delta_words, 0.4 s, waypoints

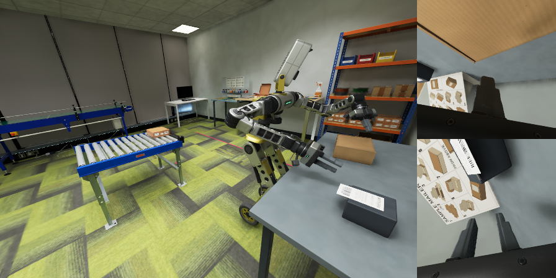R 522 373 547, 70 32 -63, -7 92 40, 30. L 896 311 806, -4 74 -67, 100 0 -6, 0. Base. Camera 1282, -2 36 93, 100 6 0

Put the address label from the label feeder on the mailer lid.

R left 45 down 10 near 27 tipnear 9 ccw 6 L down 1 tipaway 0 B500500500
